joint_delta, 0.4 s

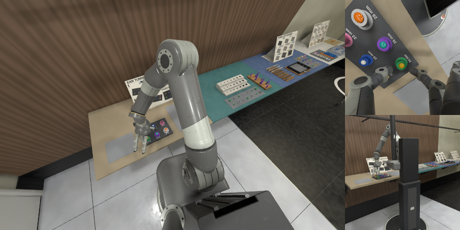R joints -2 38 32 125 -47 32 -95, 417 223 73, -4 2 -100, -87 50 4, 43, tips 0 -38 176, 30 124 158, 0 28 178, -30 125 157. Torso joints 863. Base. Camera 9 137 871, 55 -16 -82, -28 -96 0

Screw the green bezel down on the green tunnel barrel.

R503523504495458500421493t500506499i500501499m500500500r500499500 B500500500
